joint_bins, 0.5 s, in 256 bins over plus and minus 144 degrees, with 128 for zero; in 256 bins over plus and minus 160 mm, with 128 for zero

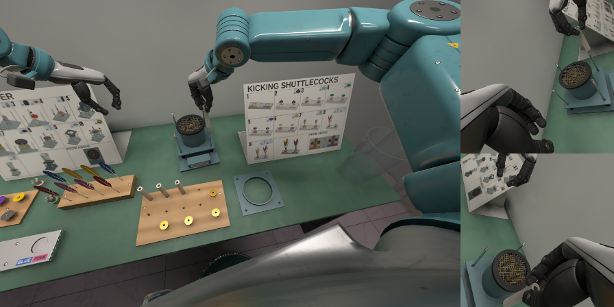R joints 113 34 -98 101 73 -59 47, 564 -79 240, 2 0 -100, 89 46 2, 7, tips 15 34 124, 21 55 125, 4 57 125. L joints 83 29 -44 68 76 -85 -24, 634 189 253, 0 0 -100, -59 80 0, 19, tips 15 -30 125, 21 -64 126, 4 -64 125. Torso joints 267. Base. Head -19 53. Camera 155 -24 533, 57 -20 -80, -33 -95 0

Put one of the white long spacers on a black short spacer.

129 128 126 128 128 129 129 0 128 128 128 128 128 128 128 128 128 128 128 128 128 128 128 128 52 128 128 128 128 128 128 128 128 128 126 128 128 128 128 128
